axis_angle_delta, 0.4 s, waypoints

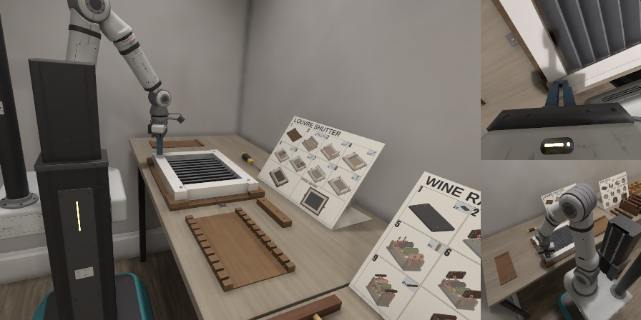R 167 -292 68, 0 0 -100, -93 36 0, 8. Base. Camera -984 -59 445, 83 -45 -32, -45 -89 9

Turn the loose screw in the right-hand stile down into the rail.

position: 0.0 0.0 0.1; rotation: 0.01 0.00 -1.00 51.8; gripper: 0.0
base: 0.0 0.0 0.0
